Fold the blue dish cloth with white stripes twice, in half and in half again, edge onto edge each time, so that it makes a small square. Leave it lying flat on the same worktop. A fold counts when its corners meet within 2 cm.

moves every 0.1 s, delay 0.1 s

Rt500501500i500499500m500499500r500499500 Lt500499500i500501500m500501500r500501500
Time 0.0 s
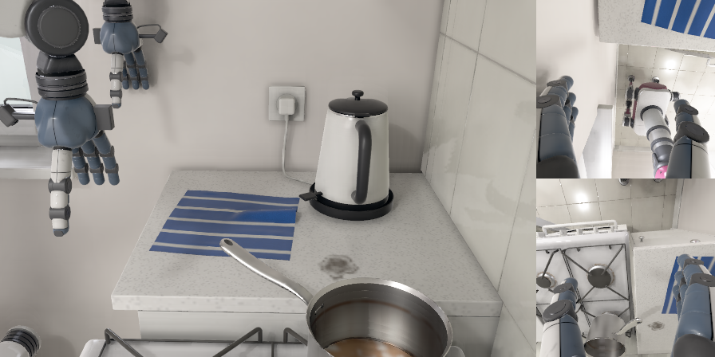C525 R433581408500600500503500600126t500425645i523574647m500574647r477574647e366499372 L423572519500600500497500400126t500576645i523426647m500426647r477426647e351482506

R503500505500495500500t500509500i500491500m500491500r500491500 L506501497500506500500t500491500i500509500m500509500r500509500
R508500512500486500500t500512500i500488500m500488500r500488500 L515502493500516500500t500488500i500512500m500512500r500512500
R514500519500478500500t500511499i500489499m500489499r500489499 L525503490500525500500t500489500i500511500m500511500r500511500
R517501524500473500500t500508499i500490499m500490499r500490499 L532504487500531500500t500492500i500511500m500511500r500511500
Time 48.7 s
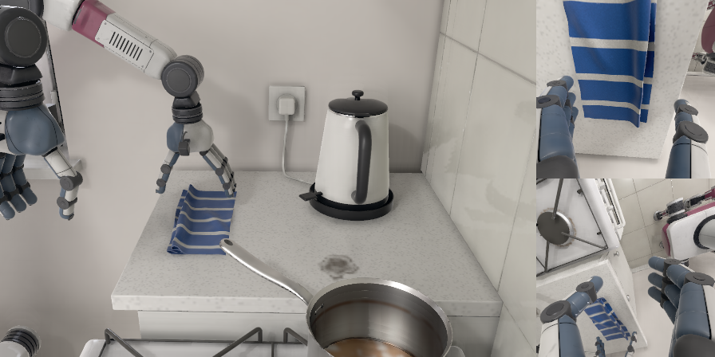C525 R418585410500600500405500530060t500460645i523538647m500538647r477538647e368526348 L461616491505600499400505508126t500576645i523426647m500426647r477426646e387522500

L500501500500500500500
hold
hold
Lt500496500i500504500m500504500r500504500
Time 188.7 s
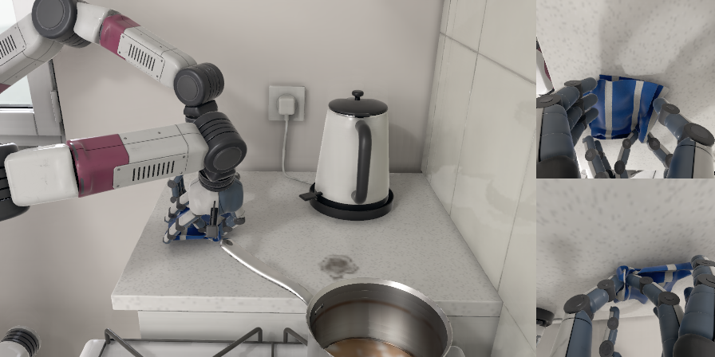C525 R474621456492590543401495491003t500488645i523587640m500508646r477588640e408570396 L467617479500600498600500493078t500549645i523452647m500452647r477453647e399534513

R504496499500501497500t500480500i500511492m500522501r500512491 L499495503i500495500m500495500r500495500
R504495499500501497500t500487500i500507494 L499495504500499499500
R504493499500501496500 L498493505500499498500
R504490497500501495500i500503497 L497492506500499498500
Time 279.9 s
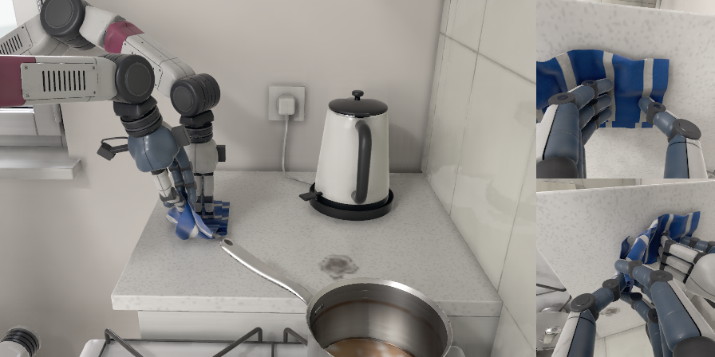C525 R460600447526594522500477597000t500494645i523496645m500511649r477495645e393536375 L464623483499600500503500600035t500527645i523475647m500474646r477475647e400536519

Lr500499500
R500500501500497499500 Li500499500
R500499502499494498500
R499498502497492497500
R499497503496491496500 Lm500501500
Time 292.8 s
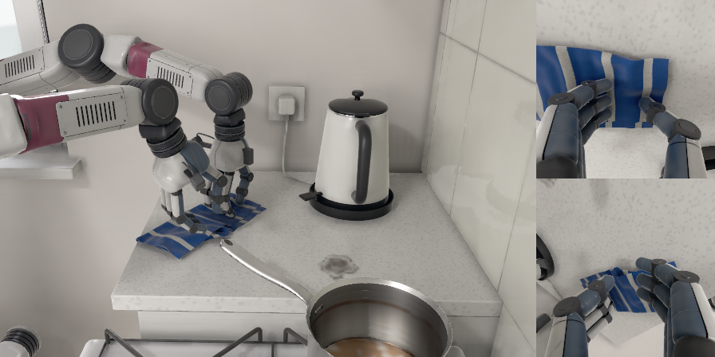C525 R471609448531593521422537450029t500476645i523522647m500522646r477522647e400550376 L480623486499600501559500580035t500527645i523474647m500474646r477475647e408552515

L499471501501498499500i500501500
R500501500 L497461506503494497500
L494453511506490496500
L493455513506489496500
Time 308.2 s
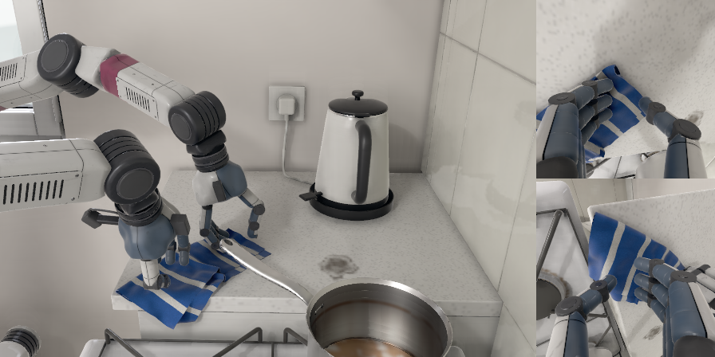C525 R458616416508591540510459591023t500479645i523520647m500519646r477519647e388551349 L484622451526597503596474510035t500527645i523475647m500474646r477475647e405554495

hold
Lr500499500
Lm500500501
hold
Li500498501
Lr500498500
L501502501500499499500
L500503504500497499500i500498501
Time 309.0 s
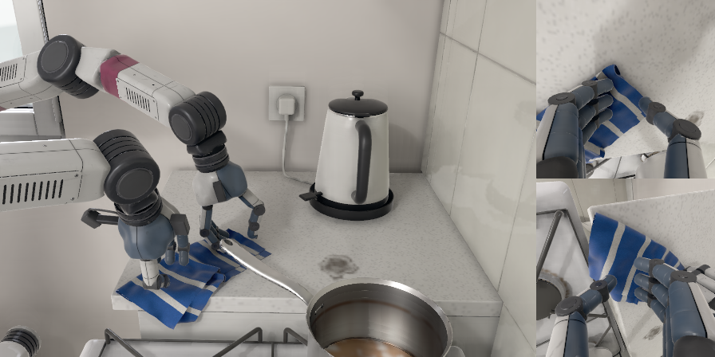C525 R458616417508591540510459591023t500479645i523520647m500519646r477519647e388551349 L484622451525597503596474510034t500527645i523475646m500475647r477475646e405555494

L500503506500496500500
L500503508500495500500i500497501r500499501
L500503509500494500500m500498500
L499502509500494500500
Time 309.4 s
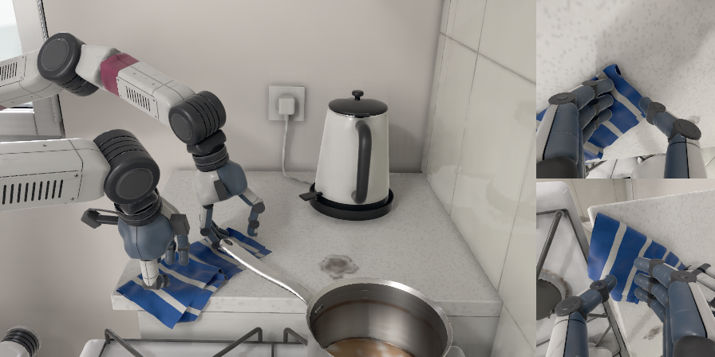C525 R458616416508591540510459591023t500479645i523520647m500519646r477519647e388551349 L484622453526597505595474516034t500527645i523476646m500476647r477474646e405553496

L500503508500494500500
L500503508500494500500i500496501
L500503509500494500500m500498501
L500503510500495500500
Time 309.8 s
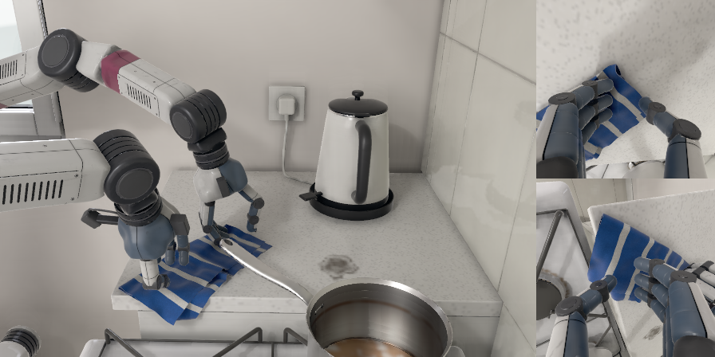C525 R458616416508591540510459591023t500479645i523520647m500519646r477519647e388551349 L484622456525597506594474523035t500527645i523476646m500475646r477475647e405552497

L501503509500495500500i500496501
L501503508500495500500
L500503507500496500500
L500503505
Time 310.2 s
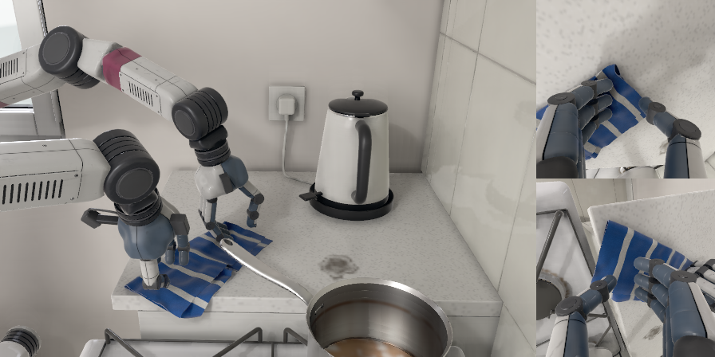C525 R458616416508591540510459591023t500479645i523520647m500519646r477519647e388551349 L484622460524597508591474531035t500527645i523475646m500474647r477474647e405551499

L500503503501499500500
L501503502
hold
L500503501500500499500m500499500
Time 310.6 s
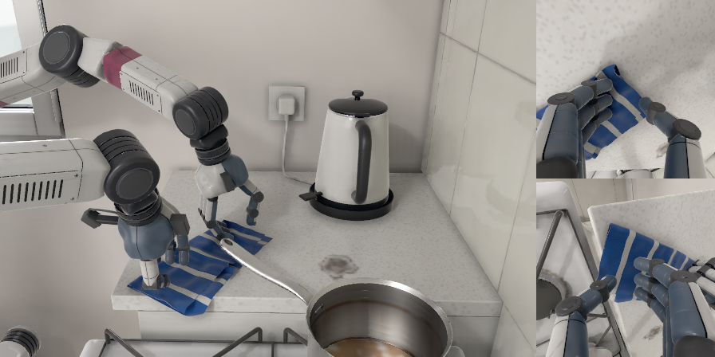C525 R458616416508591540510459591023t500479645i523520647m500519646r477519647e388551349 L484622461524597509591475533035t500527645i523474646m500474647r477474647e405551499

hold
hold
hold
R505501500499501497500
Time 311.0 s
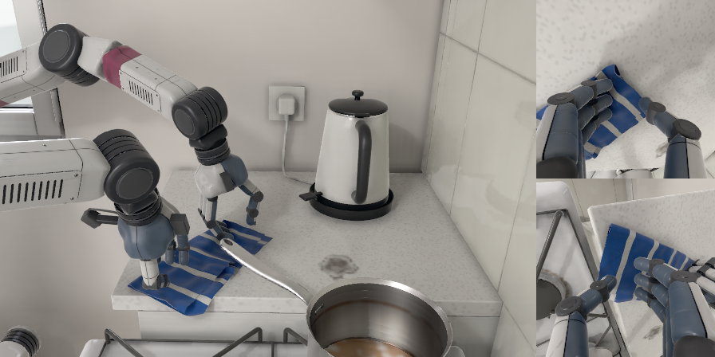C525 R458616416508591540510459591023t500479645i523520647m500519646r477519647e388551349 L484622461524597509591474534035t500527645i523474646m500474647r477474647e405550499

R510501500499501495500
R512502500498501493500
R513503500498502493500 Lr500499500
R511504500499502494500
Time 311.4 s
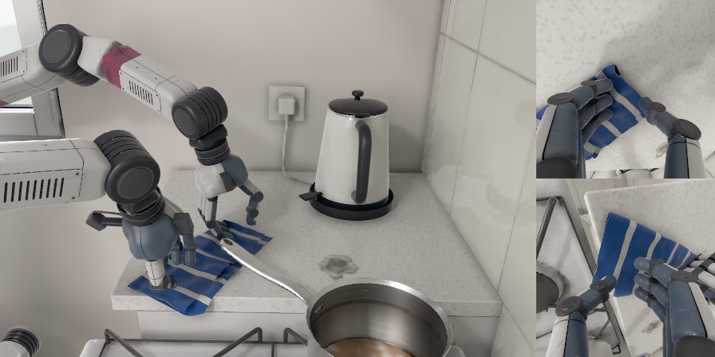C525 R461616416515591539509460591023t500479645i523520647m500519646r477519647e388551350 L484622461524597509591474534035t500527645i523474646m500474647r477474647e405550499

R508506500499501495500
R506507500
R504506500499501498500 Li500497502
R502504500
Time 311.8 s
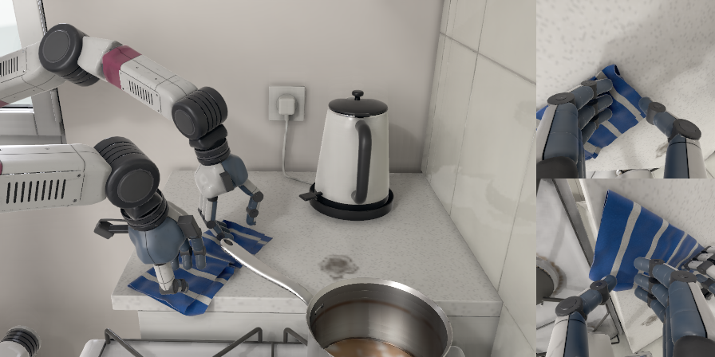C525 R465618416521590537508461592023t500479645i523520647m500519646r477519647e389551350 L484622461524597509591474533035t500527645i523474646m500474647r477474647e405550499

R501501500500500499500
Li500497501
Lr500499500
Lr500501500
L501503502500500500500r500501500
L501503504500499500500r500501500
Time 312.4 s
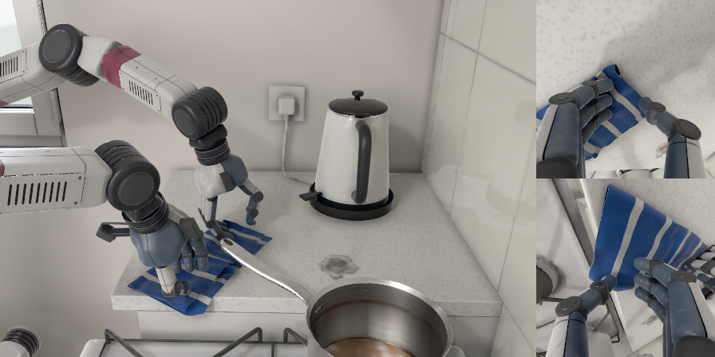C525 R466619416523590536507461592023t500479645i523520647m500519646r477519647e389551350 L484622461524597509591474534035t500527645i523475647m500474647r477474647e405550499

L501503506i500496501r500499500
L501503507500499499500r500499500
L501503507500499499500
L501503507500498500500
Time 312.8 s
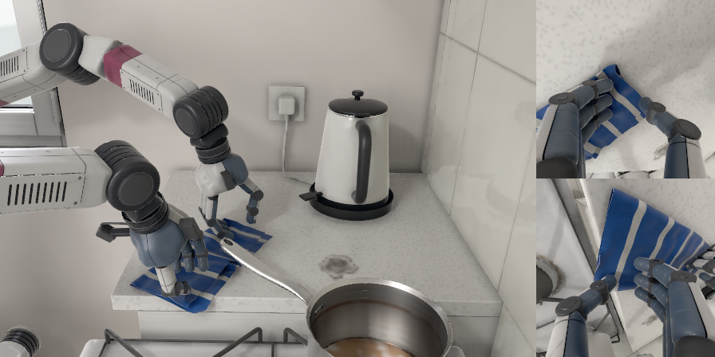C525 R466619416523590536507461592023t500479645i523520647m500519646r477519647e389551350 L484622463524597509590474535035t500527645i523475647m500474647r477475647e405549501

L501503506
L501503504
hold
L500503501
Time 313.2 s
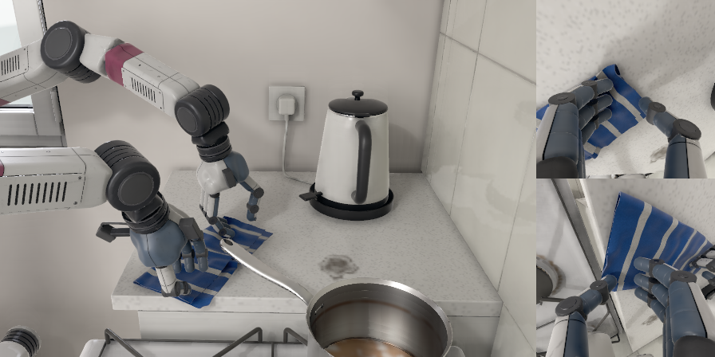C525 R466619416523590536508461592023t500479645i523520647m500519646r477519647e389551350 L484622465524597510590474537035t500527645i523475647m500474647r477474646e405549502

hold
Lr500501500
hold
L500503502i500496500
L500503503500499500500
L500503505
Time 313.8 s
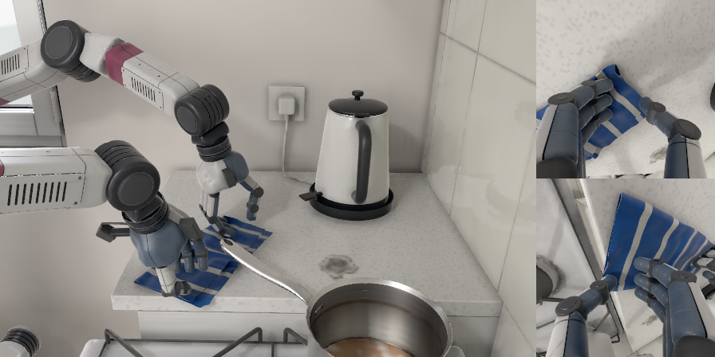C525 R466619416523590536508461592023t500479645i523520647m500519646r477519647e389551350 L484622466524597510589474537035t500527645i523474646m500474647r477475646e405549502

L500503506500499500500m500499500r500499500
L499503507500498499500i500497501m500499500
L500503506m500500501
L500503505500499500500
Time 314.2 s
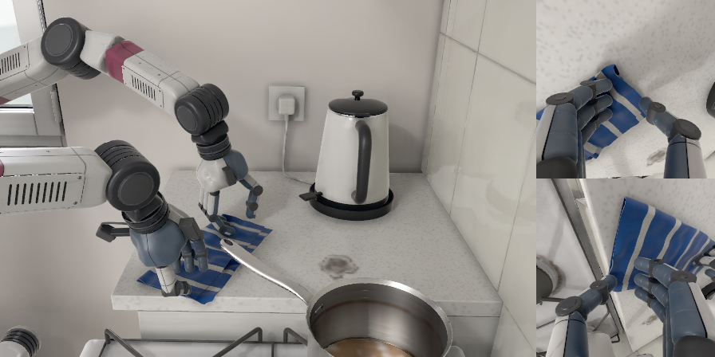C525 R466619416523590536507461592023t500479645i523520647m500519646r477519647e389551350 L484622468524597510588474539035t500527645i523474646m500474646r477475646e405548504

L500503504i500497502
Lm500499500
Li500498502
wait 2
L501503502
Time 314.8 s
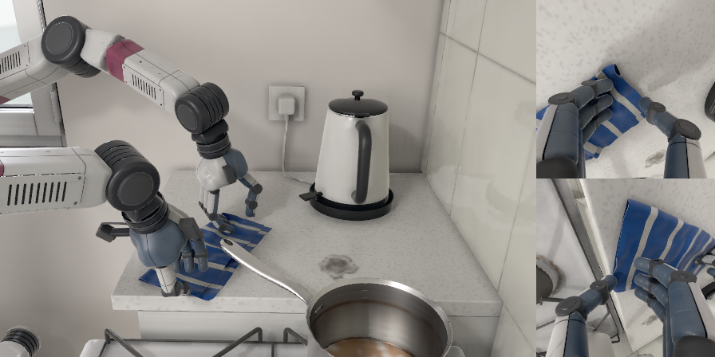C525 R466619416523590536508461592023t500479645i523520647m500519646r477519647e389551350 L483622469523597510588475540034t500527645i523475647m500475647r477474646e405547505

L500503504500499499500
L500503506500498499500i500496501
L500503507500498500500m500498500
L499503508
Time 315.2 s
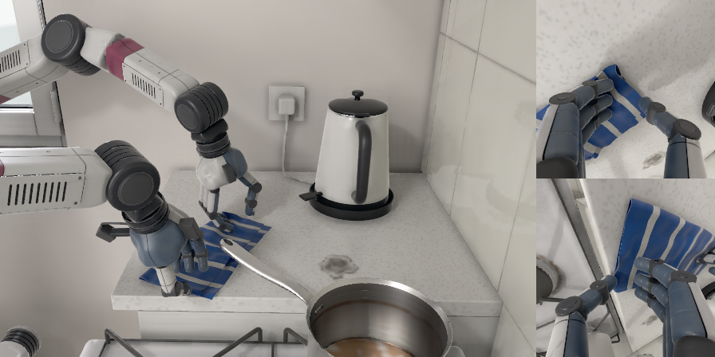C525 R466619416523590536507461592023t500479645i523520647m500519646r477519647e389551350 L483622471524597511587474541035t500527645i523475647m500475647r477474646e404546505

L499503509500498500500
L499503508m500499500
L500503507500499500500
L500503505500499500500
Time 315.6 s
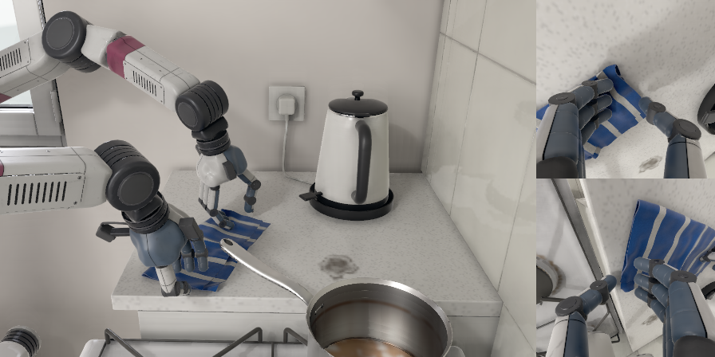C525 R466619416523590536507461592023t500479645i523520647m500519646r477519647e389551350 L483622474523597511586475543035t500527645i523475647m500474646r477474646e404545507

L500503504
Li500495501
Lm500500501
hold
Lr500500501
L500503501
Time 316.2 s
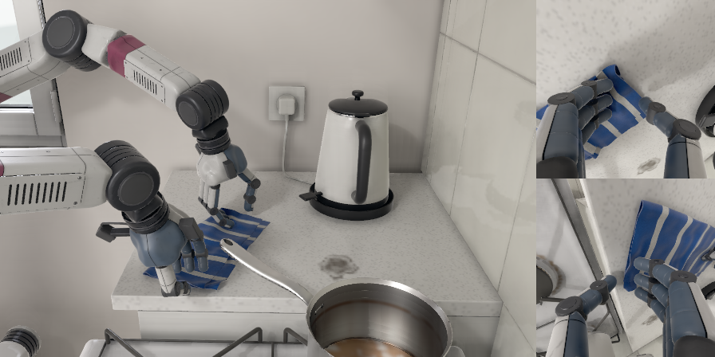C525 R466619416523590536508461592023t500479645i523520647m500519646r477519647e389551350 L483622475523597511586475544035t500527645i523475646m500475647r477474646e404545508

R499498500500499499500 L499503502500499499500
R498496501499498499500 L498503504501498499500
R497493501499498499500 L496503505501497500500
R496492501499497498500 L496503505500496500500m500499500
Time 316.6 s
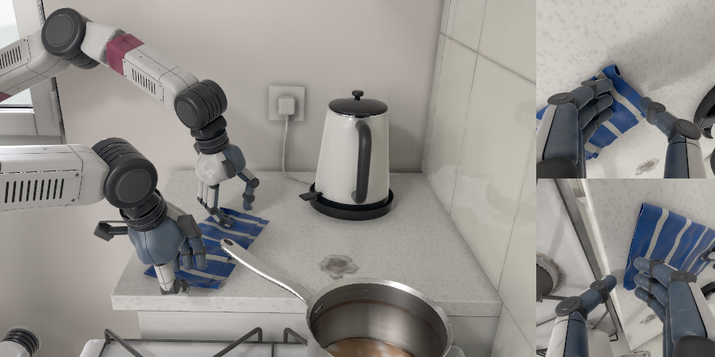C525 R465618416523590536505462592023t500479645i523520647m500519646r477519647e388551350 L482622476523597512585474546034t500527645i523474646m500475647r477475647e404544509

R495491501498495497500 L495503506500496500500r500499500
R495491501497494497500 L494503506500496500500
R495491502497494497500 L494503507500495500500
R494491502498494498500 L493503507500495500500
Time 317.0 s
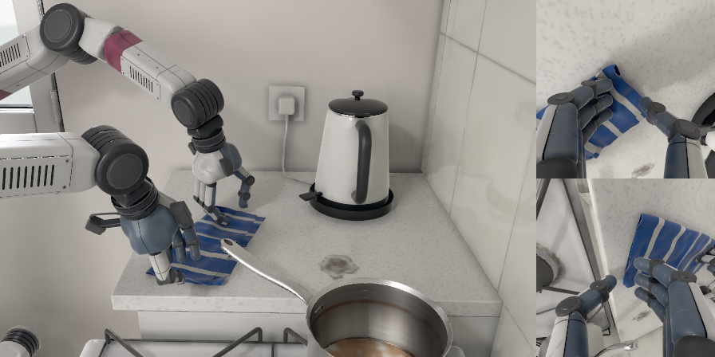C525 R463614417525590535497465594023t500479645i523520647m500519646r477519647e387548349 L480622478522597513582474551035t500527645i523474646m500475647r477475647e403542510

R494491502497493498500 L493503506500495500500
R494492502497493497500 L493503506500495500500m500498500r500499500
R495493503497492497500 L494503507500495500500
R495495502496492497500 L494503507500496500500r500498500
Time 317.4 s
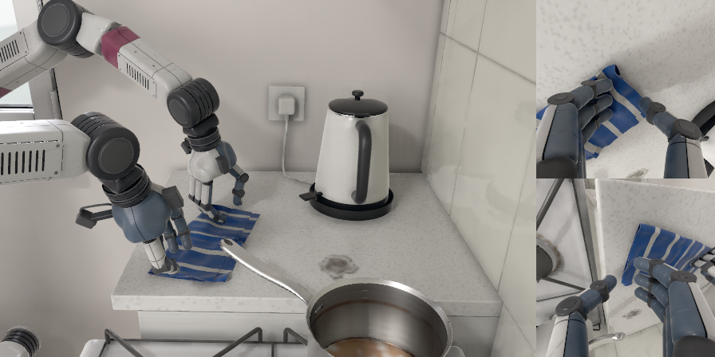C525 R460610418525591534487469594023t500479645i523520647m500519646r477519647e385546348 L477622480521597515578474557035t500527645i523474646m500475647r477475647e401539511

R495496503496491497500 L494503506500496500500
R495496503496490497500 L494503506500496500500i500496502
R495495504495489496500 L494503506500495500500r500499500
R495496505494488496500 L494503506500495500500
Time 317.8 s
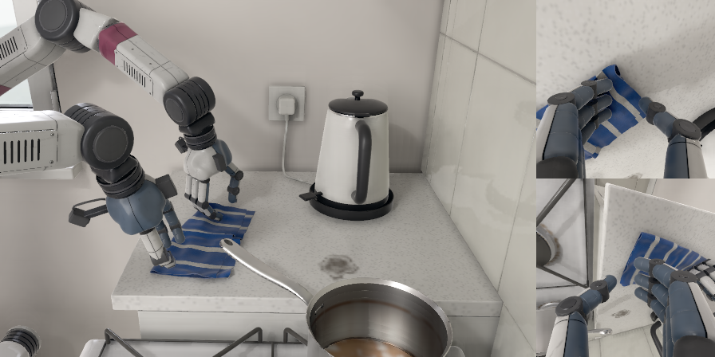C525 R458608419525592532472476593023t500479645i523520647m500519646r477519647e384545349 L475622483520597516574474562035t500527645i523475647m500474646r477474647e400537513

R495496505494487496500 L494503507501496500500
R495497505494486496500 L494503506501496500500e498497504
R495497505493486496500 L494503506500496500500m500500501
R496498506493486496500 L494503506500496500500i500494501
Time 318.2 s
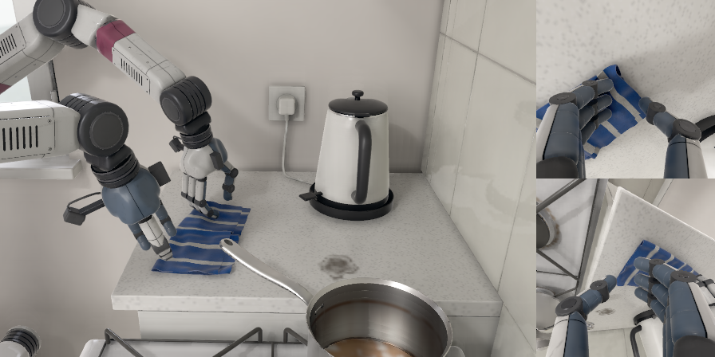C525 R456607421525593528453486587023t500479645i523520647m500519646r477519647e384543350 L472622485519597518570474566035t500527645i523475647m500474646r477474647e399535514

R496498505493486496500 L494503506500496500500r500500499
R496499505493485496500 L494503505500496500500r500501500
R496499505494485496500 L495503506500496500500m500499500
R497499505494486496500 L496503506500496500500
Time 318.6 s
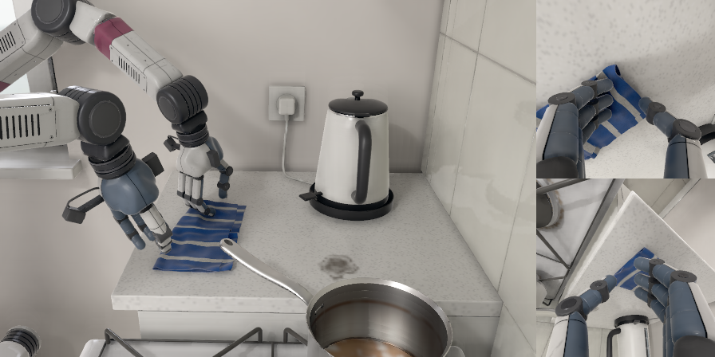C525 R454606423525594524435498576023t500479645i523520647m500519646r477519647e385542352 L470622487518597518566474570034t500527645i523475647m500475647r477474646e398533515

R497500505494486496500 L496503506500497500500
R497500505493484496500 L495503506500497500500
R497500505492483496500 L495503506500497500500m500499500
R497501505492483496500 L496503506500497500500
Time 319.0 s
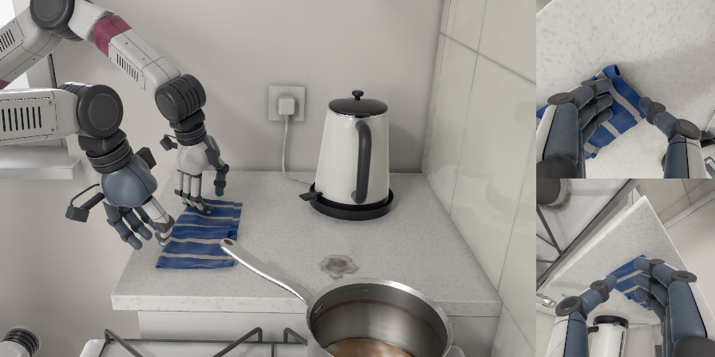C525 R452606425525595520420509559023t500479645i523520647m500519646r477519647e385541353 L468621490517597519563474573035t500527645i523474647m500475647r477475646e397532517

R497501505493483497500 L496503506500496500500
R497500505493483497500 L496503506501496500500
R497500505493484497500 L496503505501497500500
R497500505493485497500 L497503505500498499500i500496501
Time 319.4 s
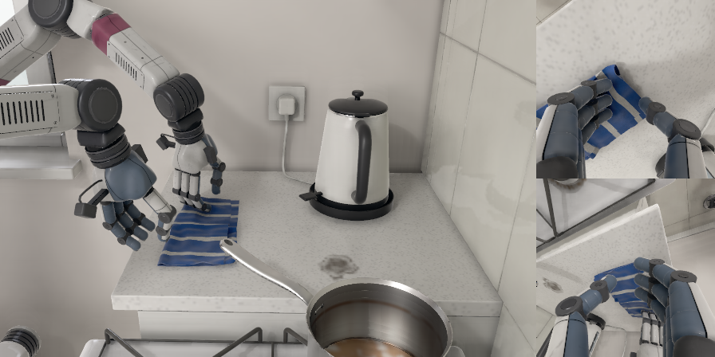C525 R451606427526595516408519535023t500479645i523520647m500519646r477519647e387541356 L466622492516597520559474577035t500527645i523474647m500474647r477475646e396530517

R498500504495487498500 L497503505500498499500m500499500
R499500503496490498500 L497503505
R500501502497493498500 L499503503500499500500
R500501502498495499500 L499503502500499500500
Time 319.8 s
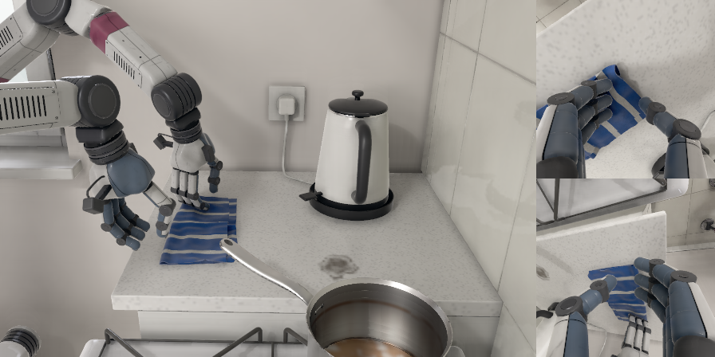C525 R450606428526596513404524517023t500479645i523520647m500519646r477519647e387540357 L465622493516597520557474578035t500527645i523474646m500474647r477475646e395529518

R500500501
Li500496502
hold
hold
L500497501
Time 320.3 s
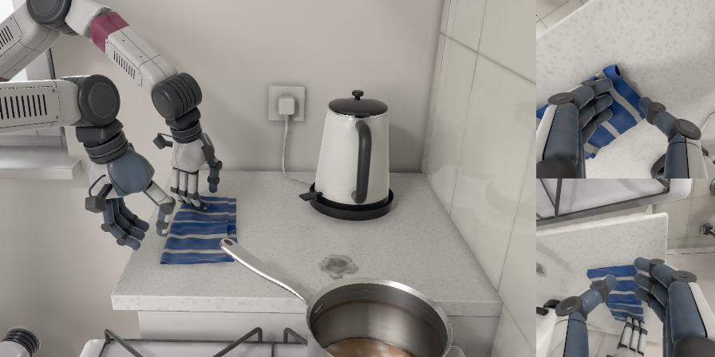C525 R450606428526596513404524514023t500479645i523520647m500519646r477519647e387540358 L465622494515597520556475579035t500527645i523474647m500474646r477475646e395529518

L500491501
L500488500m500501500
L500488500i500502499m500501500
L500493500i500503498
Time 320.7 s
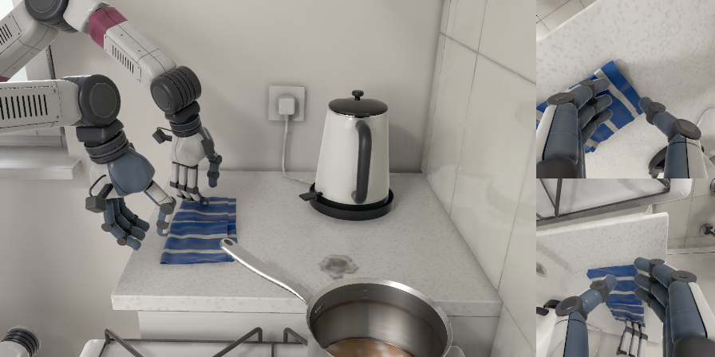C525 R450606428526596513404524514023t500479645i523520647m500519646r477519647e387540358 L465618494516597521556474578035t500527645i523471648m500474647r477475646e394528519

Li500503499
hold
Li500501500
R501501501499501500500 L501500500500499500500t500496500i500505500m500504500r500504500
R507502503498507503500 L504499500499495501500t500496499i500502499m500502500r500501500
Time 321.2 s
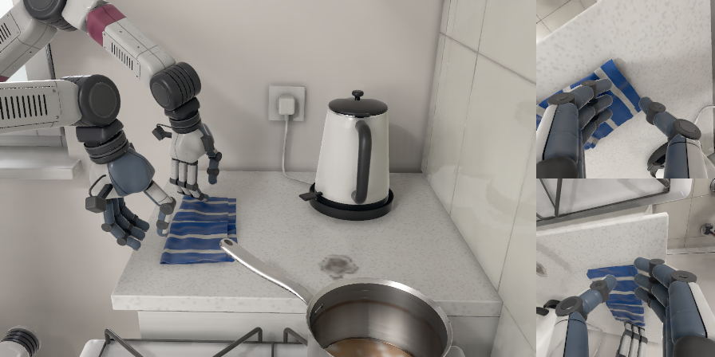C525 R450606428526596513404524514023t500479645i523520647m500519646r477519647e387540358 L465617494516597521556474578035t500527645i523474647m500475647r477475646e394527519

R515503504498514506500 L507499499498490501500t500487496i500507498m500506498r500506498
R521504507497520508500 L510499499498486501500t500497500i500502500m500501500r500501500
R524505508497524509500 L511498498498484501500t500490497i500506499m500506499r500506499
R526505510496527509500 L511497498498483501500t500503502i500500501m500500501r500501501
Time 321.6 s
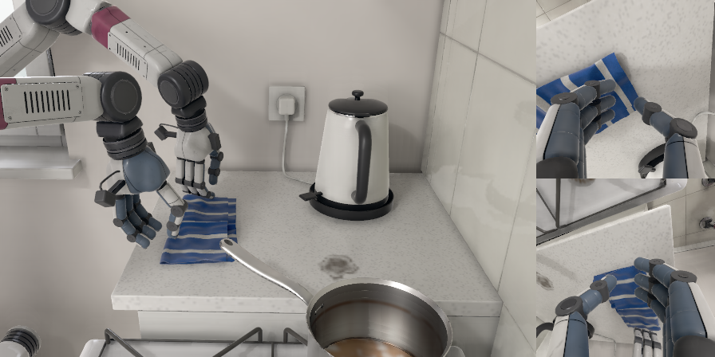C525 R455607430521598506407518531023t500479645i523520647m500519646r477519647e392540367 L467616494512597520546476586022t500519643i523479646m500479646r477479646e396530517

R526506510496529508500 L511498498498483502500t500496500i500502500m500502500r500502500
R524507510497529506500 L510499498498484501500t500505502i500498501m500499501r500499501
R521507510498529504500 L508500498499487501500
R517507510499528502500 L505500499499491501500
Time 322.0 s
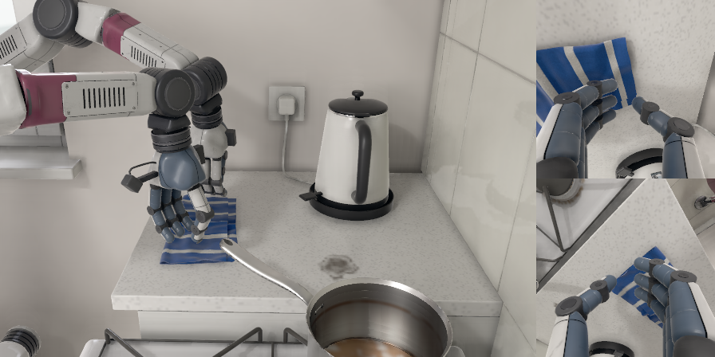C525 R466609434508600495425509566023t500479645i523520647m500519646r477519647e400545386 L472615493505598519524480595020t500518644i523481646m500481646r477481646e399535513

R514507510500528501500 L504501499499493500500
R513508511501529500500 L503504499499495500500
R512509511502529500500 L503506498500496500500
R511509511502528500500 L502507499500497500500
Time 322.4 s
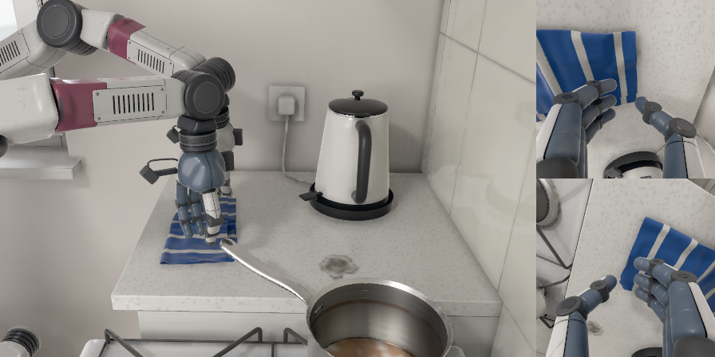C525 R472612438503600493459507591023t500479645i523520647m500519646r477519647e403552400 L474615492502598518513482597024t500522645i523479647m500480647r477480647e401539511

R509509511502525500500 L502507499500497500500
R506509508501520500500 L502507500500497500500
R504510506501514500500 L502506499500497500500
R502511503501508499500 L502506499499497500500
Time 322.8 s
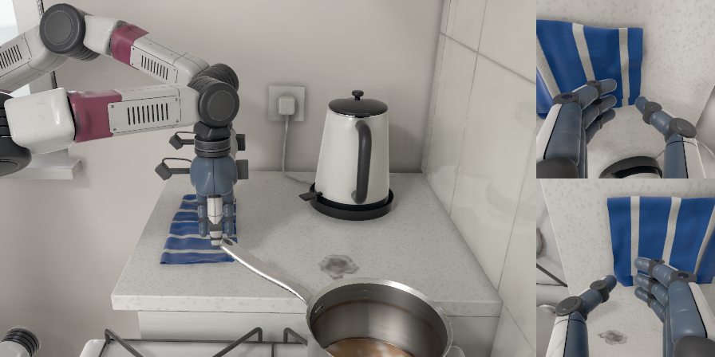C525 R476616442500600496494504600023t500479645i523520647m500519646r477519647e405560410 L475618492501598518508482598024t500522645i523479647m500480647r477480647e403541510

R500512502500504499500 L501506499499497500500
R500510501500502500500 L501504499
R500508501500501500500 L501503499500498500500
L501502500
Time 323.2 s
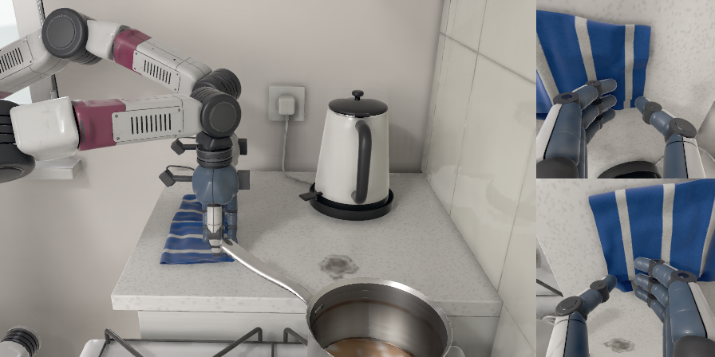C525 R476620443500600496503504600023t500479645i523520647m500519646r477519647e405562411 L475620491500598518505482598024t500522645i523479647m500480647r477480647e403543510

R500501500
hold
hold
R500501500 L500501500
